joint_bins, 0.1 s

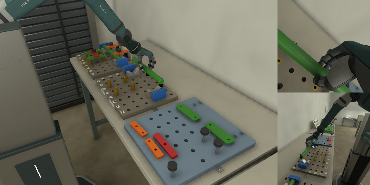R joints 91 54 93 -5 0, 68 -639 981, 0 -1 -100, -1 -100 1, 23, tips 15 29 124, 24 66 125, 6 66 125. Torso joints 814. Base. Camera -902 -159 1529, 77 -34 -54, -44 -90 -6

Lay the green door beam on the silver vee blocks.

126 130 131 124 128 21 128 128 128 128 128 128 128 128 128 128 128 128 128
